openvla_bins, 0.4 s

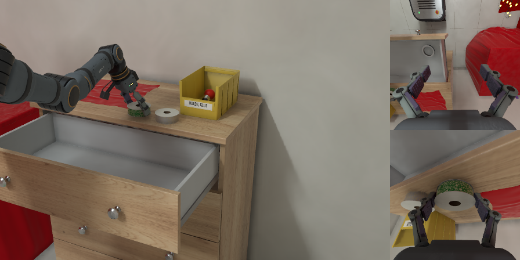R -200 -77 1513, 31 71 63, -67 -31 68, 82. L -780 -228 1313, -2 92 40, -92 -17 35, 106. Camera 1512, 2 -92 -40

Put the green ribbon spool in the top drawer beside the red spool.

130 117 91 126 141 134 180 128 128 128 128 128 128 255
